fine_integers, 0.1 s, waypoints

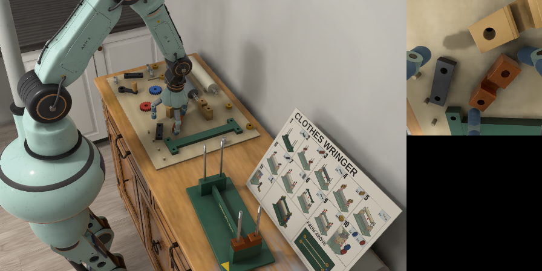R 393 76 37, -11 9 -99, 79 -59 -14, 109, tips 0 -62 147, 54 31 147, -54 31 146. Base. Camera -50 -1070 1061, 33 67 -67, 90 -44 1
39316,7581,3678,-26941,-13488,948,10914,0,-6247,14677,5421,3144,14669,-5422,3122,14636,0,0,0

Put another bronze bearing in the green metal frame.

39346,7565,3459,-27055,-13379,1021,9622,0,-5355,14677,4675,2696,14669,-4583,2678,14636,0,-21,-5
